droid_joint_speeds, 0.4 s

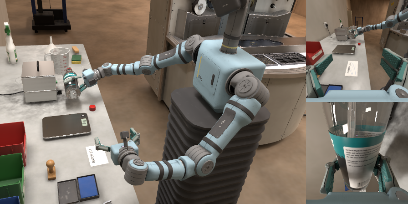R joints 39 37 30 -72 45 -5, 609 -473 114, 93 22 -28, -26 -13 -96, 70. L joints 39 14 66 92 -95 105, 493 89 211, 7 -98 -18, -100 -7 0, 120. Torso joints 431. Camera 676 873 870, -32 -79 -53, -94 32 9

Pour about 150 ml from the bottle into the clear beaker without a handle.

[0.00, 0.01, -0.01, 0.04, 0.01, 0.01, 0.47, 0.00, 0.00, 0.00, 0.00, 0.00, 0.00, 0.00, 0.000]
